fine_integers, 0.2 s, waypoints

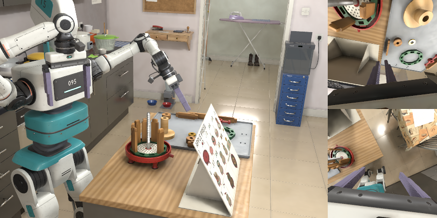R 360 -231 1260, 0 0 -100, -34 -94 0, 128. L 558 309 1096, 53 11 -84, -49 85 -20, 17. Base. Camera 1248 -1099 1679, -47 81 -35, 86 51 2
36024,-23067,125976,30934,-5473,21,12800,55777,30851,109626,-7354,24651,-678,1688,0,0,0

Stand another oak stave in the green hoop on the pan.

36030,-23051,126000,30929,-5466,21,12800,56224,31798,103898,-5926,24590,192,1687,0,2,1
